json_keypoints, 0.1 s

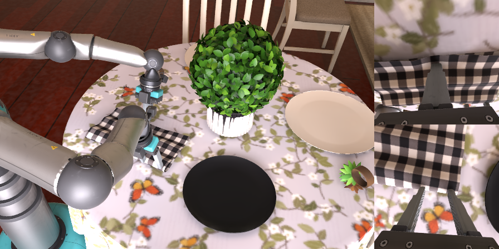R 376 -237 42, 22 12 -97, 49 -87 0, 46. L 453 -74 16, -30 -17 -94, 50 -87 0, 0. Camera 80 -823 821, 42 58 -69, 81 -59 0
{"right": {"points": [349.3, -251.8, 157.8, 359.5, -208.2, 41.7, 392.0, -265.6, 41.8]}, "left": {"points": [488.2, -53.7, 129.0, 457.6, -82.6, 16.1, 447.7, -65.2, 16.2]}}

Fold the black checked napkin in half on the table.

{"right": {"points": [353.9, -238.4, 190.1, 363.7, -195.0, 73.8, 396.4, -252.3, 73.9]}, "left": {"points": [488.2, -53.4, 127.2, 457.9, -82.1, 14.3, 447.8, -64.5, 14.3]}}
